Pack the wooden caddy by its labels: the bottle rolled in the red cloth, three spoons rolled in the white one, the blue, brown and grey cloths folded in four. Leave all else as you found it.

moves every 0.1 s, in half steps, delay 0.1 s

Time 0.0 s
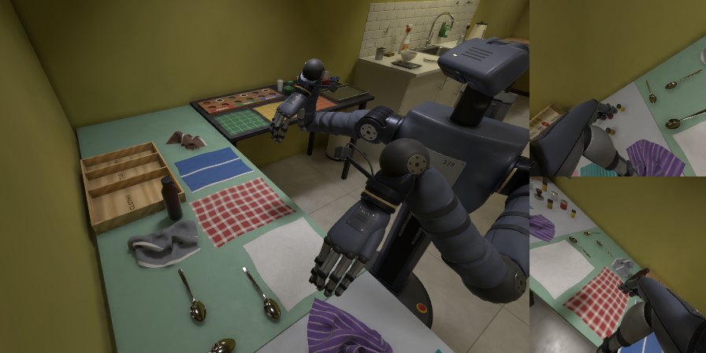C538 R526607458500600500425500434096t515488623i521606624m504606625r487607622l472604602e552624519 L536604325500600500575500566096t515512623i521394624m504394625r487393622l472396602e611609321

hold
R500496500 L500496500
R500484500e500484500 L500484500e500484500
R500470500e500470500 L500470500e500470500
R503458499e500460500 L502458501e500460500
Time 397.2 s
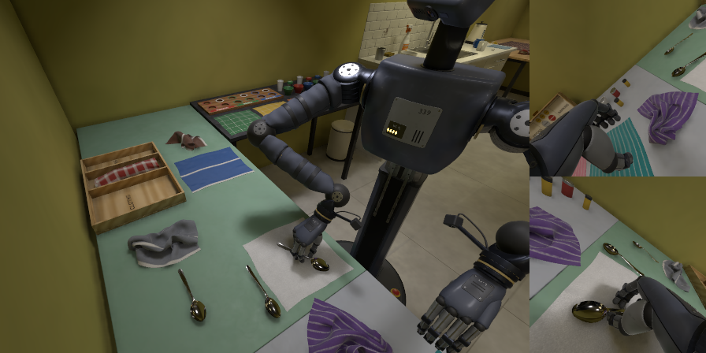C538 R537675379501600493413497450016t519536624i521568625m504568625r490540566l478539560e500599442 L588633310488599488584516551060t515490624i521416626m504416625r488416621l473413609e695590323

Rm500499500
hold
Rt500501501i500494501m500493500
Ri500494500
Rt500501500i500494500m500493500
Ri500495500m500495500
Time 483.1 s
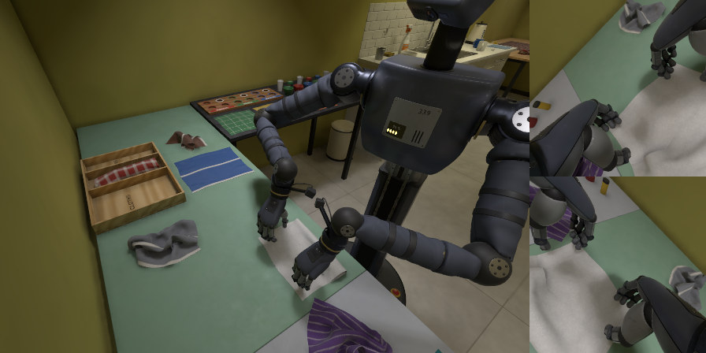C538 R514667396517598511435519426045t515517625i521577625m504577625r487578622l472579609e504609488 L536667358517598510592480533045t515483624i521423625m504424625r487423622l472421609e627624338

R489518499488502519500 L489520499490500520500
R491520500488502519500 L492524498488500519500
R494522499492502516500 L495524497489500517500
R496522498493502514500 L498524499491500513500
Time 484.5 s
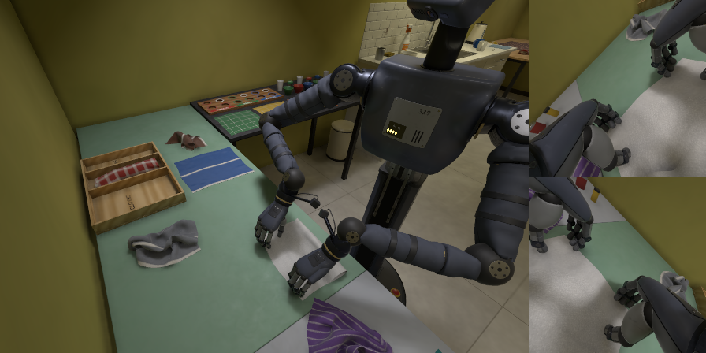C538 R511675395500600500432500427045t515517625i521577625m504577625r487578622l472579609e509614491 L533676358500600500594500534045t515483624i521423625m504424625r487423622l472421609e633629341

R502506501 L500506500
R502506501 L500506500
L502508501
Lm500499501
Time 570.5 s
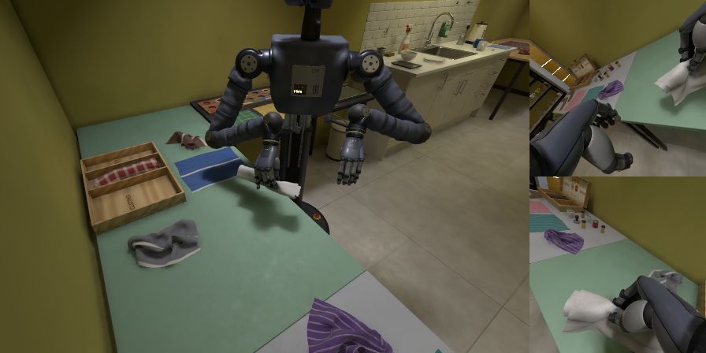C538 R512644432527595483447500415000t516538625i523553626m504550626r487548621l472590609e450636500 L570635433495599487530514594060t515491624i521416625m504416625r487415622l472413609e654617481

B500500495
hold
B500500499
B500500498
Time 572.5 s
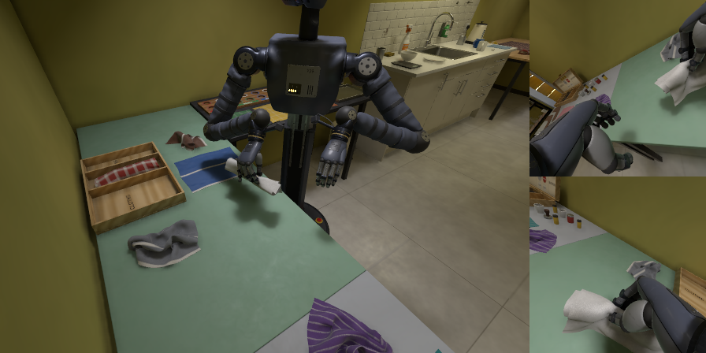C538 R495644439524595479434500425000t516538625i523553626m504550626r487548621l472590609e446636516 L553635431493599488545514588060t515491624i521416625m504416625r487415622l472413609e644617464

B500500492
B500500495
B500500498
B500500499
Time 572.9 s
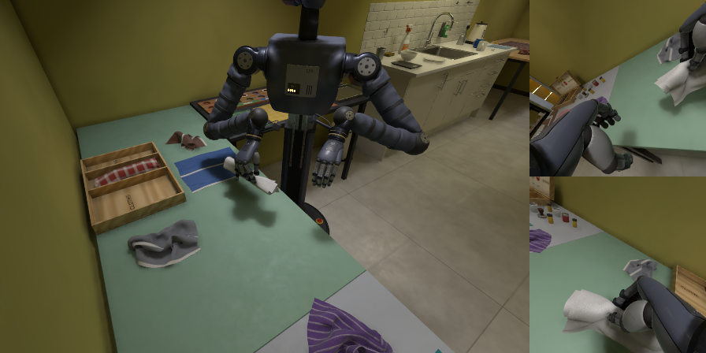C538 R493644440524595478433500426000t516538625i523553626m504550626r487548621l472590609e445636518 L551635430493599488547514587060t515491624i521416625m504416625r487415622l472413609e643617462

B500500498
B500500495
B500500492
B500500490
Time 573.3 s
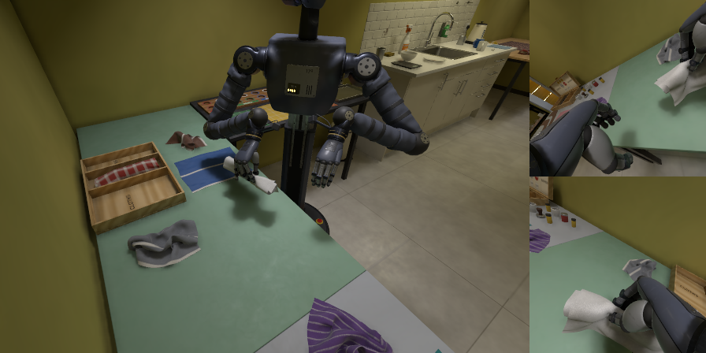C538 R492644441524595478432500427000t516538625i523553626m504550626r487548621l472590609e445636519 L550635430493599488548514587060t515491624i521416625m504416625r487415622l472413609e642617461

B500500488
B500500486
B500500485
B500500485
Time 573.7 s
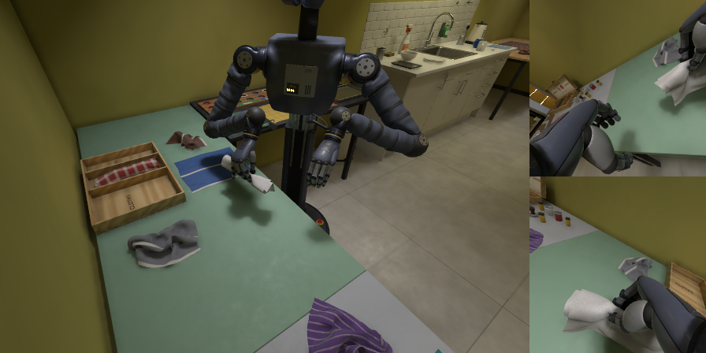C538 R488644443523595477429500430000t516538625i523554626m504550626r487548621l472590609e445636523 L545635430492599488552514584060t515491624i521416625m504416625r487415622l472413609e638617457

B500500484
B500500483
B500500484
B500500485
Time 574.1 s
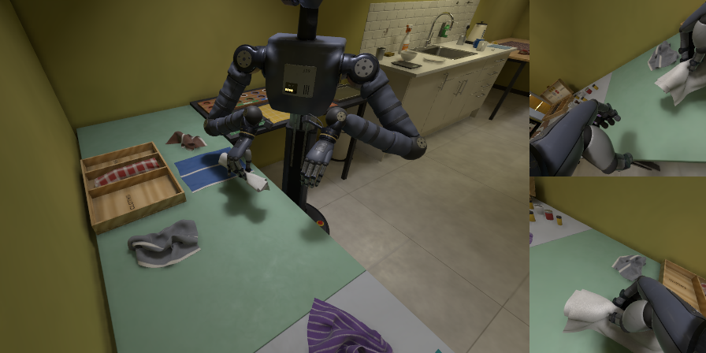C538 R484644446522595476426500433000t516538625i523554626m504550626r487548621l472590609e444636528 L540635430492599489555514582060t515491624i521416625m504416625r487415622l472413609e634617452

B500500486
B500500488
B500500490
B500500492
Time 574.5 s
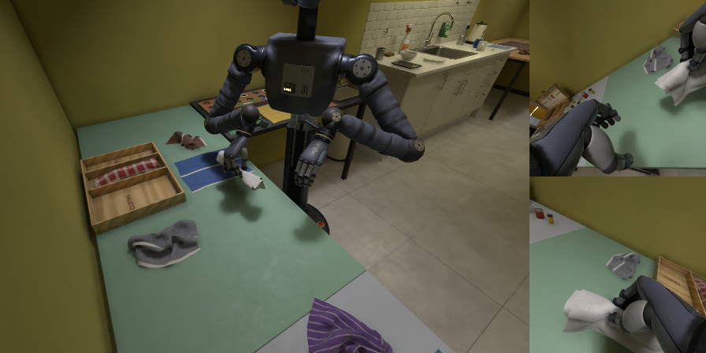C538 R480644448521595475423500436000t516538625i523554626m504550626r487548621l472590609e444636532 L536635431491599489559514580060t515491624i521416625m504416625r487415622l472413609e631617449

B500500495
B500500498
B500500499
B500500497
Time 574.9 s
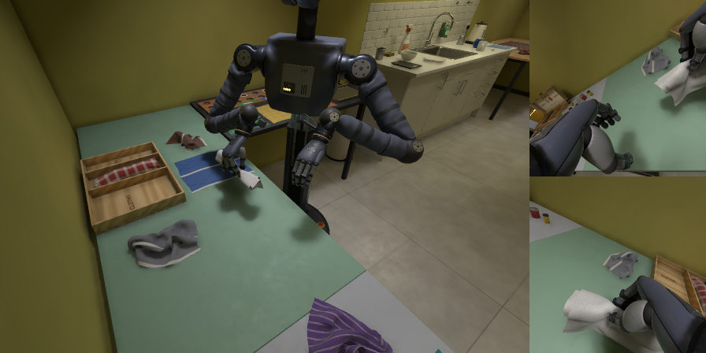C538 R479644449520595475422500437000t516538625i523554626m504550626r487548621l472590609e444636533 L535635431491599489560514579060t515491624i521416625m504416625r487415622l472413609e630617448

B500500495
B500500492
B500500490
B500500487
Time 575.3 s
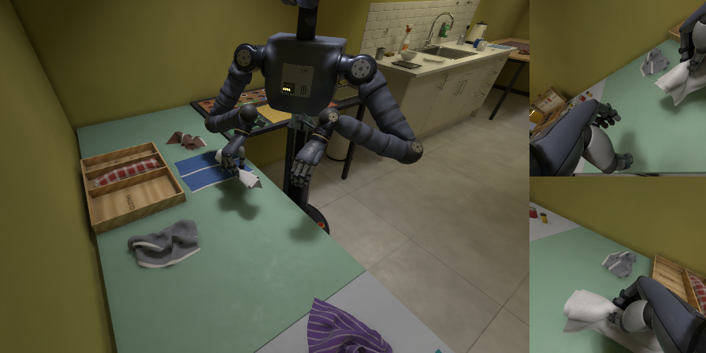C538 R478644450520595475421500439000t516538625i523553626m504550626r487548621l472590609e444636536 L533635431491599489561514578060t515491624i521416625m504416625r487415622l472413609e628617446

B500500486
B500500485
B500500484
B500500483
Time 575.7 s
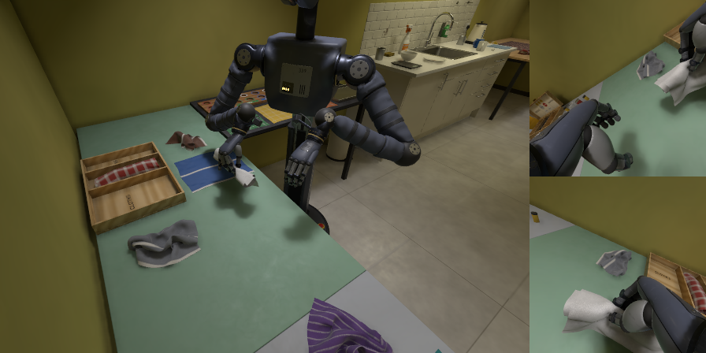C538 R474644453519595474418500442000t516538625i523553626m504550626r487548621l472590609e444636540 L528635432491599490565514575060t515491624i521416625m504416625r487415622l472413609e624617443

B500500484
B500500484
B500500485
B500500487
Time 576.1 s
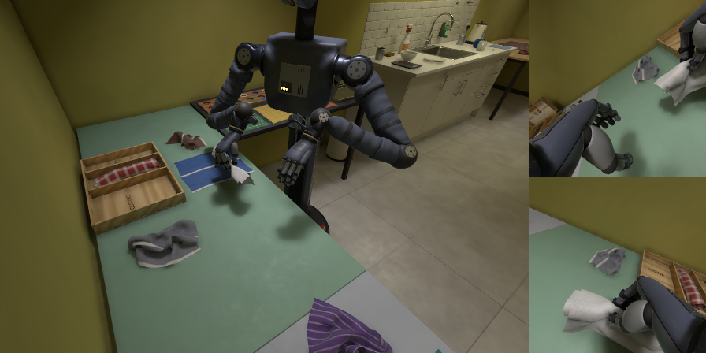C538 R470644457517595473416500446000t516538625i523553626m504550626r487548621l472590609e444636545 L523635432490599490568514572060t515491624i521416625m504416625r487415622l472413609e619617439

B500500489
B500500490
B500500493
B500500496
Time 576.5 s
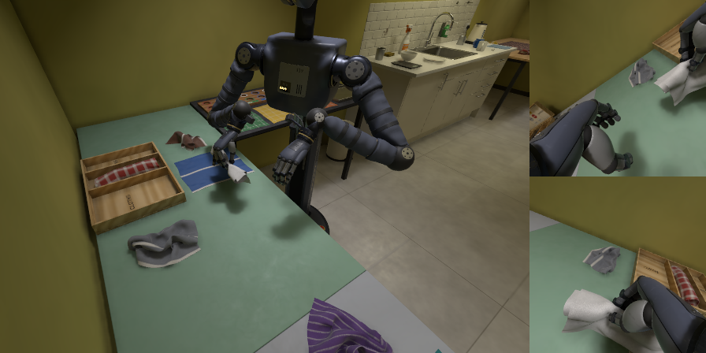C538 R467644460516595472414500449000t516538625i523553626m504550626r487548621l472590609e445636548 L519635433490599490571514569060t515491624i521416625m504416625r487415622l472413609e616617437

hold
B500500498
B500500496
B500500493
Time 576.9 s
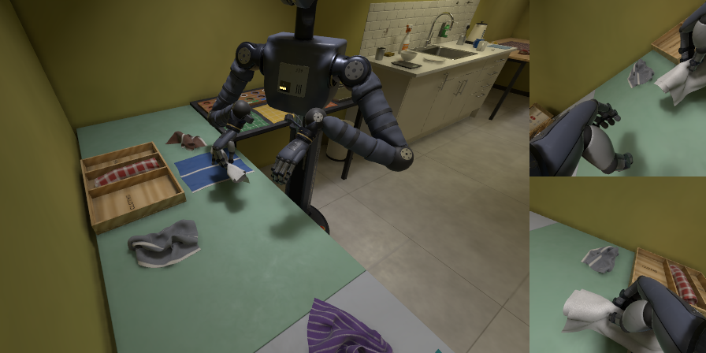C538 R467644460516595472413500450000t516538625i523553626m504550626r487548621l472590609e445636549 L519635433490599491571514569060t515491624i521416625m504416625r487415622l472413609e616617436

B500500491
B500500488
B500500486
B500500485
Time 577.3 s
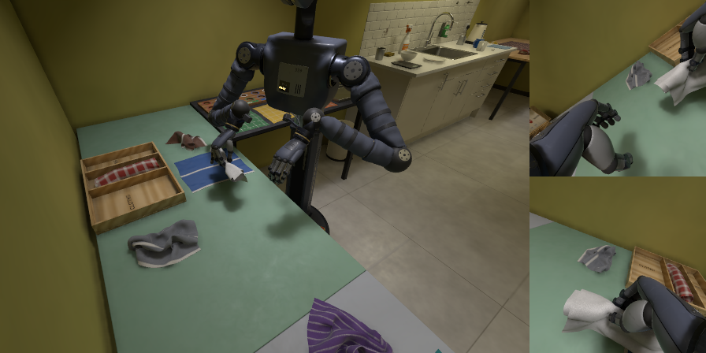C538 R464644463515595472412500453000t516538625i523553626m504550626r487548621l472590609e445636553 L515635434489599491574514566060t515491624i521416625m504416625r487415622l472413609e612617434

B500500484
B500500484
B500500484
B500500485
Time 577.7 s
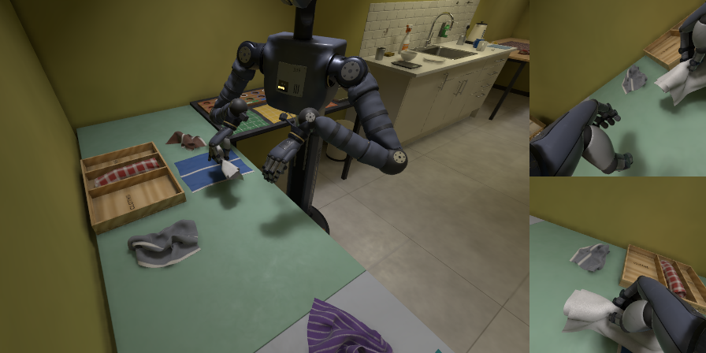C538 R461644467514595471410500457000t516538625i523553626m504550626r487548621l472590609e446636557 L511635436489599491576514563060t515491624i521416625m504416625r487415622l472413609e607617430

B500500486
B500500488
B500500490
B500500493
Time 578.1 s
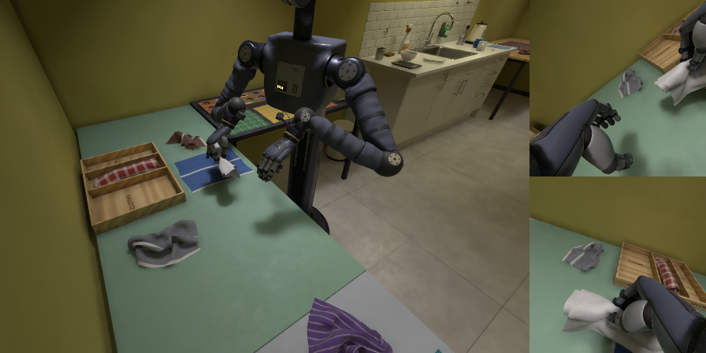C538 R458644470513595470408500461000t516538625i523553626m504550626r487548621l472590609e447636561 L507635437489599492579514560060t515491624i521416625m504416625r487415622l472413609e603617428

B500500495
hold
hold
hold
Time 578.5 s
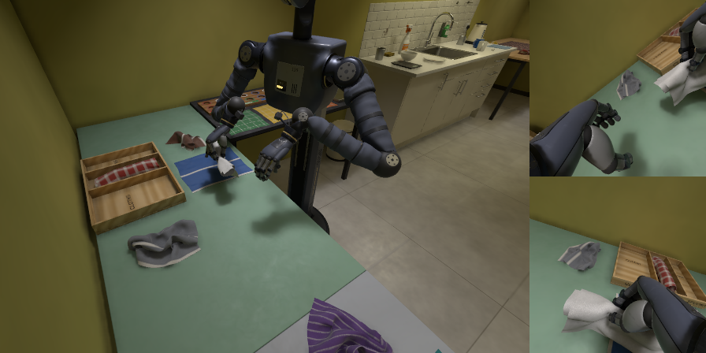C538 R457644471512595470408500462000t516538625i523553626m504550626r487548621l472590609e447636562 L505635438489599492580514559060t515491624i521416625m504416625r487415622l472413609e602617427

hold
hold
hold
hold
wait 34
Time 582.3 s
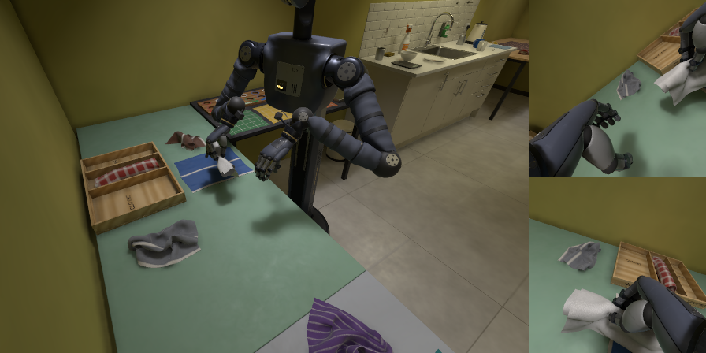C538 R457644471512595470408500462000t516538625i523553626m504550626r487548621l472590609e447636562 L505635438489599492580514559060t515491624i521416625m504416625r487415622l472413609e602617428

hold
hold
hold
hold
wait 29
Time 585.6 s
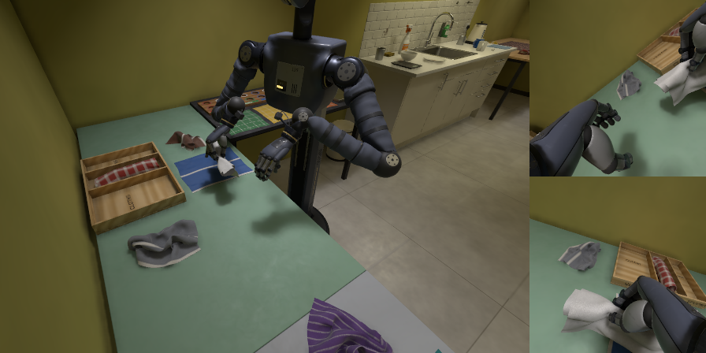C538 R457644471512595470408500462000t516538625i523553626m504550626r487548621l472590609e447636562 L505635438489599492580514559060t515491624i521416625m504416625r487415622l472413609e602617428

hold
hold
hold
hold
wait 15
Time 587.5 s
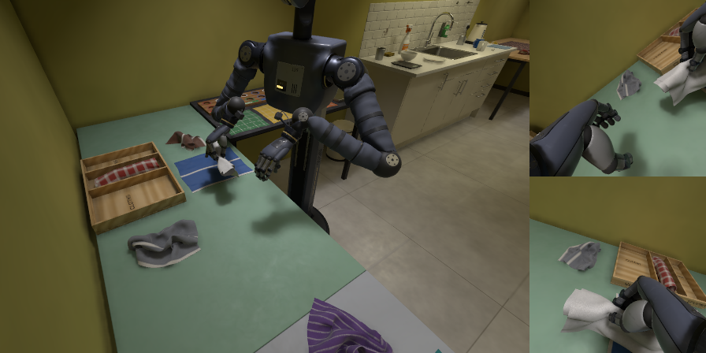C538 R457644471512595470408500462000t516538625i523553626m504550626r487548621l472590609e447636562 L505635438489599492580514559060t515491624i521416625m504416625r487415622l472413609e602617428

hold
hold
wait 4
R497498501
R487498504500504500500
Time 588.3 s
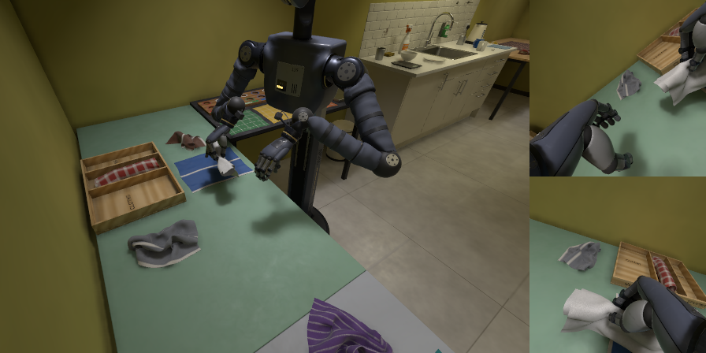C538 R457644471512595470408500462000t516538625i523553626m504550626r487548621l472590609e447636562 L505635438489599492580514559060t515491624i521416625m504416625r487415622l472413609e602617428

R472496510499510502500
R456496515499516502500
R442494520499520502500
R437494521501520503500
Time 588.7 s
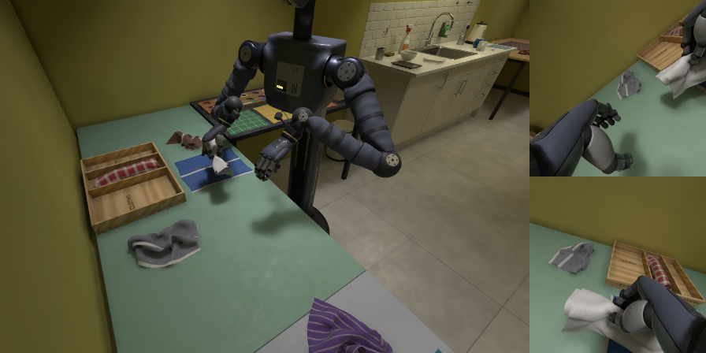C538 R450643473509595469405499470000t516538625i523553626m504550626r487548621l472590609e446634565 L505635438488599492580514559060t515491624i521416625m504416625r487415622l472413609e602617428

R437494521501520503500e482486518
R438494519499522502500e482486518
R436494519498522504500
R435496520500522504500
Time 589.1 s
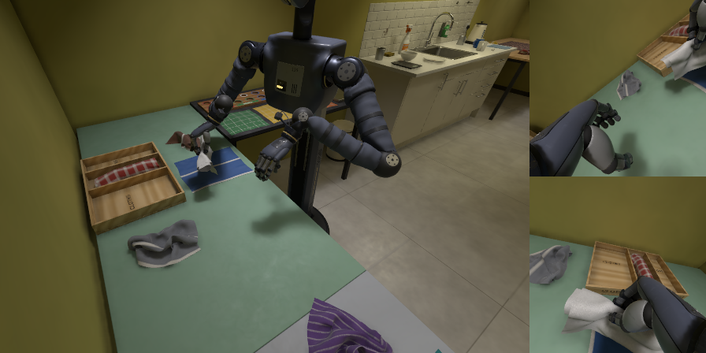C538 R433642478501595468401497488000t516538625i523553626m504550626r487548621l472590609e442632569 L505635438488599492580514559060t515491624i521416625m504416625r487415622l472413609e602617428

R438496519501522503500
R438496519501520503500
R436498519498520504500
R438498519500522504500e488490510
